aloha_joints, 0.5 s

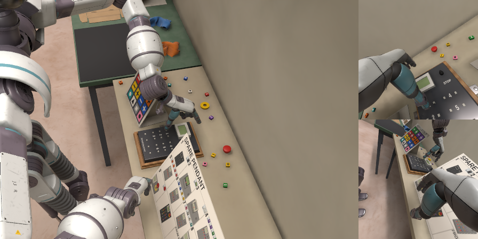R joints 31 90 -74 133 49 -16 3, 310 -293 877, 4 5 -100, 58 81 6, 70, tips 21 13 153, 30 103 155, 6 104 155. L joints 87 34 -117 116 26 -71 106, 567 36 874, 1 0 -100, -100 -1 -1, 86, tips 21 14 152, 22 -130 153, 9 -54 94. Torso joints 569. Base. Camera 275 -1005 2094, 17 65 -74, 97 -24 1
[1.518, 0.586, -2.050, 2.020, 0.456, -1.232, 1.848, 0.72, 0.021, 0.014, 0.152, 0.022, -0.130, 0.153, 0.009, -0.054, 0.094, 0.543, 1.567, -1.285, 2.330, 0.858, -0.285, 0.049, 0.59, 0.021, 0.013, 0.153, 0.030, 0.103, 0.155, 0.006, 0.104, 0.155, 0.569, 0.000, 0.000, 0.000]

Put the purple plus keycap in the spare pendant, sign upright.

[1.589, 0.663, -2.052, 2.039, 0.513, -1.166, 1.754, 0.51, 0.021, -0.005, 0.153, 0.022, -0.114, 0.154, 0.009, -0.054, 0.093, 0.544, 1.568, -1.284, 2.332, 0.853, -0.286, 0.055, 0.59, 0.021, 0.013, 0.153, 0.030, 0.103, 0.155, 0.006, 0.104, 0.155, 0.568, 0.000, 0.000, 0.000]
